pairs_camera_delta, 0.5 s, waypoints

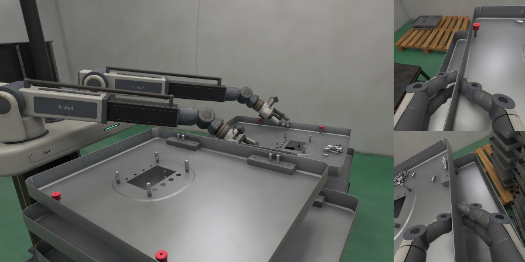R 224 100 982, 79 60 -12, -54 61 -58, 0, tips 0 -7 144, 12 3 144, -12 10 147. L 424 -29 1299, 82 58 -5, -35 43 -83, 0, tips 0 7 144, 12 -7 146, -12 -7 146. Camera 1219, -6 -94 -33

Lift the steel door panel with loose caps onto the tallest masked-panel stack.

R: position x=-3 y=-21 z=-7 rotation rx=+0.5 ry=+0.3 rz=-0.8 thumb thumb_x=+0 thumb_y=+26 thumb_z=-17 index index_x=+0 index_y=-18 index_z=-10 middle middle_x=+0 middle_y=-25 middle_z=-13 | L: position x=-1 y=-24 z=-8 rotation rx=+0.4 ry=+0.2 rz=-0.8 grip=+1 thumb thumb_x=+0 thumb_y=-26 thumb_z=-18 index index_x=+0 index_y=+21 index_z=-12 middle middle_x=+0 middle_y=+22 middle_z=-12
